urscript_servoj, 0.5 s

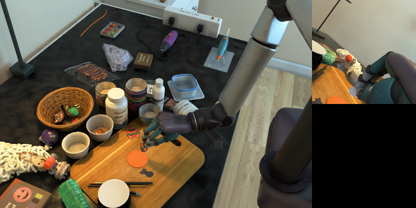R joints -42 79 22 107 -70 -59 -12, 67 475 93, -36 55 -75, -40 64 66, 0, tips 15 42 123, 23 52 125, 6 53 125, -10 43 56, -22 42 51. Torso joints 779. Camera -440 291 793, 67 23 -70, 38 -92 6
servoj([-0.7360, 1.3873, 0.3852, 1.8685, -1.2293, -1.0328, -0.2149])
rq_move(255)
set_thumb([0.015, 0.042, 0.123])
set_index([0.023, 0.052, 0.125])
set_middle([0.006, 0.053, 0.125])
set_ring([-0.010, 0.043, 0.056])
set_little([-0.022, 0.042, 0.051])
set_torso([0.779])

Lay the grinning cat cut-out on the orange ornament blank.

servoj([-0.7912, 1.5093, 0.3923, 1.7355, -1.2127, -1.0245, -0.2257])
set_thumb([0.015, 0.049, 0.121])
set_index([0.022, 0.047, 0.123])
set_middle([0.005, 0.049, 0.123])
set_ring([-0.010, 0.044, 0.055])
set_little([-0.021, 0.042, 0.051])
